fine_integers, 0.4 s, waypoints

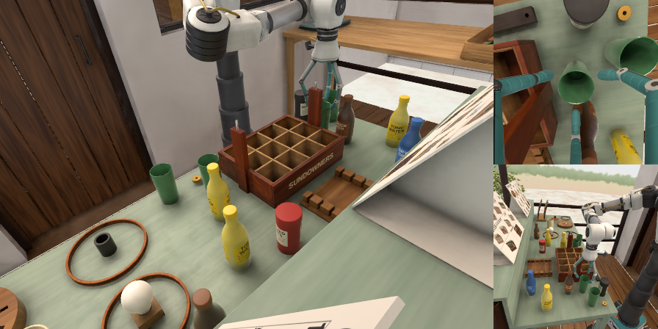R 465 -154 118, -1 0 -100, 87 50 -1, 76, tips 0 -44 199, 38 22 199, -38 22 199. Base. Camera 718 -1056 566, -43 67 -60, 87 48 -9
46525,-15418,11847,-15690,-27165,90,7568,0,-4434,19934,3833,2210,19931,-3820,2212,19943,0,0,0

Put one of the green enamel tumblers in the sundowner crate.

46546,-15548,9876,-15706,-27196,12,7621,0,-4454,19936,3838,2178,19938,-3810,2196,19944,4,-4,2
